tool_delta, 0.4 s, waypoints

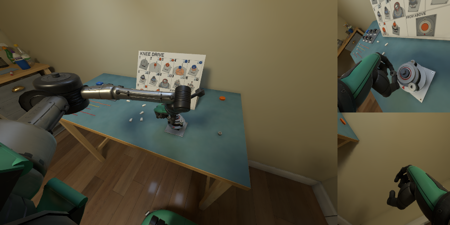R 555 320 120, 54 71 45, 8 -58 81, 15, tips 17 26 107, 17 68 108, 6 43 74, -10 40 66, -21 39 60. L -22 389 370, -3 100 2, 57 3 -82, 4, tips 18 -33 106, 18 -59 107, 6 -45 63, -10 -42 56, -22 -41 51. Base. Head 22 36. Camera 452, -3 68 74, 100 5 0

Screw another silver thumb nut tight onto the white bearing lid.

R501501500500500500499t500500500i500499500m500500499r500500500l500500500 L501498502496501555496t501491496i502509496m500500500r500500500l501500501
